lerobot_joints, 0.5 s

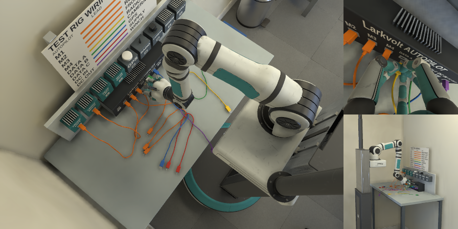R joints -13 70 118 12 -59 116, 571 75 902, 78 0 -63, -25 -91 -31, 8, tips 0 -11 139, 6 -3 137, 7 8 139, -2 14 141, -12 -11 141. Torso joints 918. Base. Camera 192 420 2126, 16 -24 -96, -79 -61 2
{"j1.pos": -13.1, "j2.pos": 70.3, "j3.pos": 118.3, "j4.pos": 11.7, "j5.pos": -59.4, "j6.pos": 116.2, "grip.pos": 5, "thumb_x.pos": 0.0, "thumb_y.pos": -11.3, "thumb_z.pos": 139.5, "index_x.pos": 6.3, "index_y.pos": -2.7, "index_z.pos": 136.5, "middle_x.pos": 6.8, "middle_y.pos": 7.8, "middle_z.pos": 138.6, "ring_x.pos": -2.5, "ring_y.pos": 13.7, "ring_z.pos": 141.0, "little_x.pos": -11.9, "little_y.pos": -11.0, "little_z.pos": 141.4, "t1.pos": 918.1, "forward.pos": 0.0, "left.pos": 0.0, "turn_left.pos": 0.0}

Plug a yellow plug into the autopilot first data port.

{"j1.pos": -12.5, "j2.pos": 70.1, "j3.pos": 116.4, "j4.pos": 11.4, "j5.pos": -57.1, "j6.pos": 115.9, "grip.pos": 0, "thumb_x.pos": 0.0, "thumb_y.pos": -2.3, "thumb_z.pos": 133.6, "index_x.pos": -4.4, "index_y.pos": 2.1, "index_z.pos": 128.2, "middle_x.pos": -3.5, "middle_y.pos": -5.0, "middle_z.pos": 126.2, "ring_x.pos": 4.3, "ring_y.pos": -6.2, "ring_z.pos": 125.9, "little_x.pos": 7.7, "little_y.pos": 3.1, "little_z.pos": 125.6, "t1.pos": 918.1, "forward.pos": 0.1, "left.pos": 0.0, "turn_left.pos": 0.0}
